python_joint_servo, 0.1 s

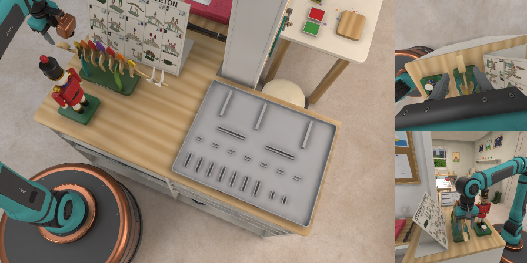R joints -18 1 102 0 77 108, 635 191 185, 0 0 -100, 100 0 0, 56. Base. Camera 159 -574 1146, 32 13 -94, 39 -92 1
arm.servo_j([-0.322, 0.023, 1.779, -0.004, 1.340, 1.893])
arm.gripper.move(0.056)
base.move(0.000, 0.000, 0.000)

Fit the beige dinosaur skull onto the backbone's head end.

arm.servo_j([-0.318, 0.012, 1.678, -0.004, 1.452, 1.884])
arm.gripper.move(0.063)
